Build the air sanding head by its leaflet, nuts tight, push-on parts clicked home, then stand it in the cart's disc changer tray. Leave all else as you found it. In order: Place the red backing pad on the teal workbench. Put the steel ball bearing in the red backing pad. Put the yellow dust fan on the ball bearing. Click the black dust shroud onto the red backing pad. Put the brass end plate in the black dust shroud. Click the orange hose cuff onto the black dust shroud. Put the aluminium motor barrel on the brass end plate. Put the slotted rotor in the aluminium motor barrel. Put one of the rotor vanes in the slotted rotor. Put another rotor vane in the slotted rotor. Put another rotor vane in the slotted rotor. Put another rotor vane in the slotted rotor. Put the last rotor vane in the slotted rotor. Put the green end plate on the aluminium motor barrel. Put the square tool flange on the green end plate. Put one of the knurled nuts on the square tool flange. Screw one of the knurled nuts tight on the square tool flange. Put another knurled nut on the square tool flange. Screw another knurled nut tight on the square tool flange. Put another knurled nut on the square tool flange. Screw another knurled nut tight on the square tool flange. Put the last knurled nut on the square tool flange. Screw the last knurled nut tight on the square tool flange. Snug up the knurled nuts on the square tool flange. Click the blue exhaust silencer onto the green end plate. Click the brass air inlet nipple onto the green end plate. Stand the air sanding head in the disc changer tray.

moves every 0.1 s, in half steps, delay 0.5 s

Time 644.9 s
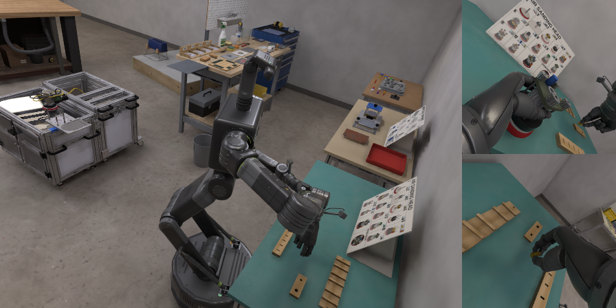C535 R607735441500600500459500409006t515537624i524558626m506557626r491541561l478540556e570657408 L625737514495508400400500505058t518485628i526410628m503413631r487382618l469391599e543731613

R518446621502560499500e536470577
R518448624502560499500l501500500 Le501502502
R518454621501558502500t501505498i499496499m500498499
R522462616502558499500t501508498i499495499m500497499r500501498l501500498
R520498598502550499500t501509498r500500497l501501498e521526548
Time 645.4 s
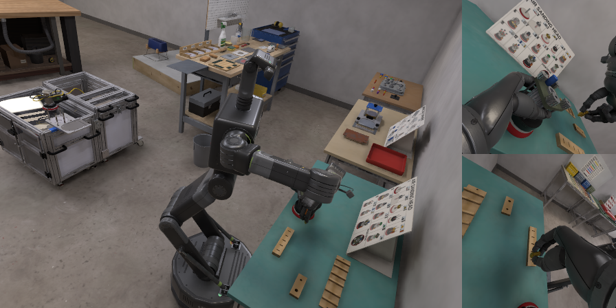C535 R613723474500600499417499444006t514537625i524558626m506556625r490540563l478540557e591647432 L625737514495508400400500505058t518485628i526410628m503413631r487382618l469391599e543731613

R514528576502538499500t501510497i499494498m500496498l501501498e516542540
R505542543503522501500t501508497i499495498m500497498r500500497l501501498
R500538514502508499500t501506498i499496499m500497499r500501498l501501498
R499524498t501505499i499497499m500498500l501500499
Rt501506499i499496499
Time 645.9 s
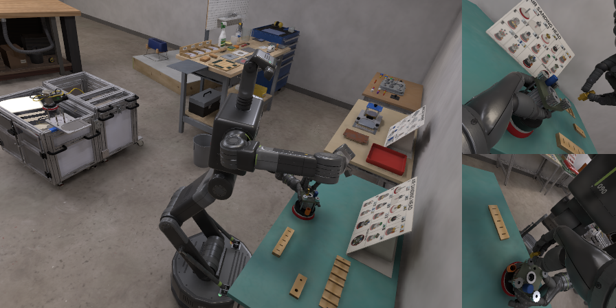C535 R618711506500600499400500493005t515537624i524558626m506556625r490540562l478540556e600643451 L625737514495508400400500505058t518485628i526410628m503413631r487382618l469391599e543731613

Rm500498499
Rt501504499i499497499m500499499r499501501
Rl501499501
Rt501503499r500500502l502499502
Rt500502499i500497499m500499500r500500503
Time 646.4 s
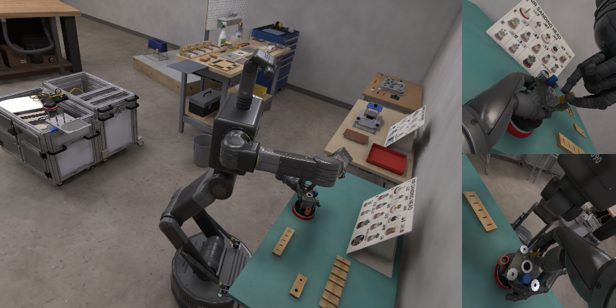C535 R619720513500600500400500506005t515537624i524558626m506556625r490541559l477541554e602650457 L625737514495508400400500505058t518485628i526410628m503413631r487382618l469391599e543731613

R498498497l502499502
Rr500500502
Rr500500502l501500501
Rl501500501
hold
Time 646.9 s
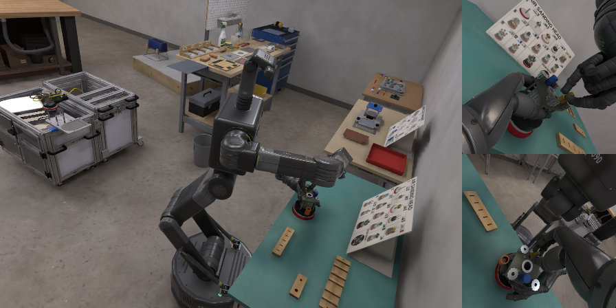C535 R619720513500600500400500506005t515537625i524559626m506556625r490541560l478540555e602650457 L625737514495508400400500505058t518485628i526410628m503413631r487382618l469391599e543731613

hold
hold
hold
hold
R500500500505500507500
